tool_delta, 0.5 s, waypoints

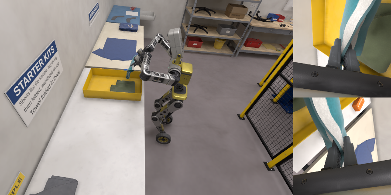R -24 917 1580, -71 70 14, -69 -72 12, 8. L -52 917 1426, -71 70 13, 69 72 -11, 7. Base. Camera 2010, 7 68 73, 99 -11 0

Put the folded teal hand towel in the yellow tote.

R499499500500500500497 L501500499500500500497 B513501593
